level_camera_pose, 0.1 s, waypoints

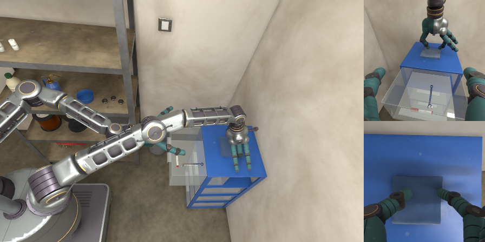R 510 1119 633, 34 94 -1, 6 -3 -100, 64, tips 0 -48 232, 37 165 206, 0 45 235, -37 160 210. L 98 996 618, 94 27 21, 22 0 -98, 202, tips 0 119 232, 37 -164 206, 0 -117 235, -37 -164 206. Camera 2049, 10 81 58, 99 -13 0
R627780408534594499506497400064t500500500i500500500m500500500r500500500 L524749404594527521522500402202t500500500i500500500m500500500r500500500

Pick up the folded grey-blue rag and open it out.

R627782408534594499506497400064t500501500r500504496 L524749404594528520521499402202
